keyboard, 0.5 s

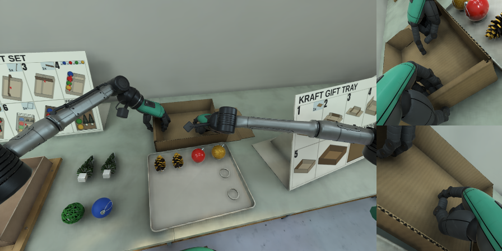R 71 477 411, -3 100 5, -24 -5 97, 0, tips 32 78 94, 29 110 122, 5 41 64, -10 38 59, -22 38 54. L -111 460 426, -1 100 0, -98 -2 -21, 27, tips 14 -29 123, 21 -71 125, 4 -71 125, -13 -70 122, -27 -69 109. Base. Head -14 38. Camera 484, 2 72 70, 100 -3 0

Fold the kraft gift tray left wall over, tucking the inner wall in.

R> index 0 -1 -1 L> d1 f1 x20 thumb 1 -13 -3 index 0 5 0 middle 0 3 -1 ring 1 0 0 little 0 1 0
